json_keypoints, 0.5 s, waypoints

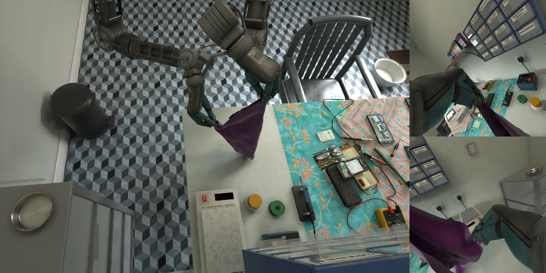R 514 55 173, 55 64 -53, 77 -64 3, 0, tips 14 46 125, 22 54 127, 2 47 126, -12 47 121. L 543 166 358, 25 33 -91, -62 -67 -41, 0, tips 13 -46 124, 22 -51 126, 2 -49 126, -12 -47 121. Base. Camera 861 -62 859, -40 10 -91, 10 99 7
{"right": {"points": [447.4, -22.3, 236.4, 505.8, 61.3, 172.4, 521.3, 48.6, 173.1], "thumb": [14.3, 45.6, 124.9], "index": [21.6, 54.1, 126.7], "middle": [2.3, 46.7, 125.7], "ring": [-12.4, 47.2, 121.4]}, "left": {"points": [512.8, 126.8, 467.2, 536.3, 159.7, 353.8, 548.7, 173.1, 362.0], "thumb": [13.3, -46.0, 124.4], "index": [22.3, -50.9, 125.9], "middle": [1.7, -48.5, 126.5], "ring": [-12.4, -46.7, 121.3]}, "base": [0.0, 0.0, 0.000]}

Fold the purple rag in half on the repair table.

{"right": {"points": [463.4, -52.8, 290.7, 493.3, 22.0, 201.2, 511.0, 12.7, 201.6], "thumb": [18.7, 76.4, 110.8], "index": [19.0, 31.0, 116.3], "middle": [4.7, 37.7, 121.0]}, "left": {"points": [493.0, 151.3, 456.4, 510.2, 165.9, 338.1, 526.9, 176.5, 343.7], "thumb": [18.0, -75.2, 110.3], "index": [18.7, -31.0, 116.3], "middle": [4.8, -38.3, 120.8]}}
